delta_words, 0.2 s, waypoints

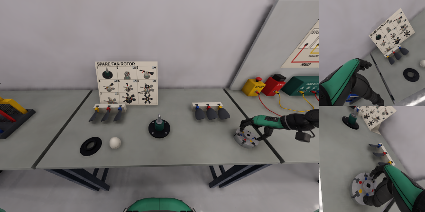R 467 475 298, 0 100 -1, -65 0 76, 60, tips 15 9 124, 24 84 126, 6 84 125, -10 40 66, -22 39 60. L -498 165 220, 0 100 0, 0 0 -100, 96, tips 15 12 123, 21 -106 124, 4 -106 125, -13 -107 122, -28 -104 102. Base. Head 0 39. Camera 536, 0 69 73, 100 0 0

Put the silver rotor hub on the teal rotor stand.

R down 1 tipaway 0 open 1t500500500i500500500m500500500r500500500l500500499 L right 0 B500500500
